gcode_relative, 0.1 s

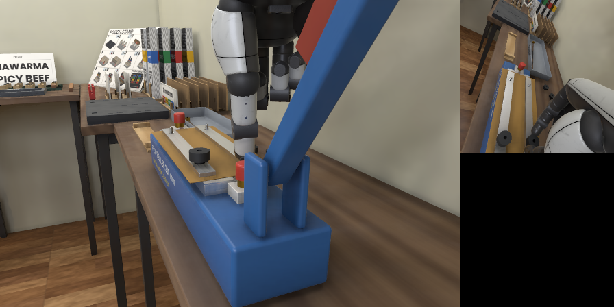R 571 -167 102, 0 0 -100, 42 91 0, 7, tips 21 46 177, 22 88 178, 9 62 105, -14 57 94, -30 55 84. Base. Camera 411 -507 205, 37 88 -31, 92 -39 0

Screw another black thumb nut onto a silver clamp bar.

G91 G1 X0.0 Y0.0 Z0.0 A0.0 B0.0 C0.0 S0.0
M100 (thumb) 0.4 6.2 -2.2
M100 (little) -0.1 0.5 -1.0
